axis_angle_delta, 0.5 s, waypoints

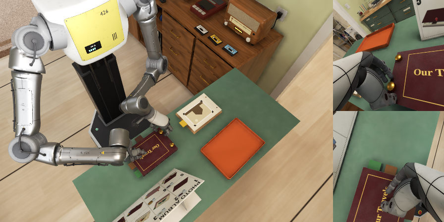R 514 -113 56, 24 67 -70, -23 -66 -71, 11, tips 15 31 134, 16 69 136, 7 47 80, -11 44 72. L 472 41 49, 0 0 -100, -79 -62 0, 35, tips 14 -24 133, 26 -76 135, 6 -75 135, -11 -46 64. Base. Camera 851 -246 1108, -38 32 -87, 63 78 1

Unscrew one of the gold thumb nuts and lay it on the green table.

right position: -0.1 -0.2 -0.7; rotation: -0.38 0.90 -0.21 0.5; gripper: 2.4; thumb: 0.0 0.0 0.0; index: -0.3 2.8 0.1; middle: 0.0 0.0 0.0; ring: 0.0 0.0 0.0
left position: 0.1 -0.1 -0.1; rotation: 0.01 0.00 -1.00 20.8; gripper: 3.6; thumb: 0.0 0.0 0.1; index: 0.0 -0.1 0.0; middle: 0.0 -0.2 0.0; ring: 0.0 0.3 0.7
base: 0.0 0.0 0.0
